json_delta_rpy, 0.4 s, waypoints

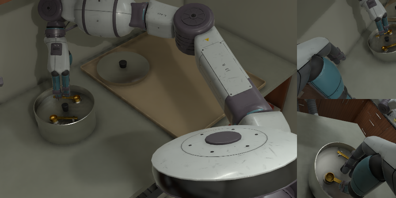R 819 -313 118, 0 0 -100, -52 85 0, 19, tips 21 38 153, 29 77 154, 6 78 154. L 806 6 264, 0 1 -100, -71 70 0, 119, tips 21 14 152, 30 -130 154, 6 -130 154. Base. Camera 23 497 1047, 38 -64 -66, -86 -51 0

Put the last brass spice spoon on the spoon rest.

{"right": {"position": {"x": -0.5, "y": 0.5, "z": 15.6}, "thumb": {"thumb_x": -0.6, "thumb_y": 0.1, "thumb_z": 0.0}, "index": {"index_x": 0.0, "index_y": 0.5, "index_z": -0.1}, "middle": {"middle_x": 0.0, "middle_y": 0.1, "middle_z": 0.0}}, "left": {"position": {"x": -0.1, "y": 0.1, "z": 0.0}}, "base": {"forward": 0.0, "left": -0.1, "turn_left": 0.0}}
